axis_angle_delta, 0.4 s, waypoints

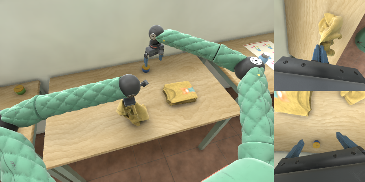R 913 -224 1034, 0 0 -100, -29 96 0, 110. L 623 31 1086, 42 0 -91, -91 0 -42, 2. Base. Camera 139 112 1725, 62 -18 -77, -28 -96 0

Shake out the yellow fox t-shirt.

right position: 0.0 0.0 0.0
left position: 0.6 3.1 6.2; rotation: 0.21 0.85 0.49 0.1; gripper: 0.5
base: 0.0 0.0 0.0
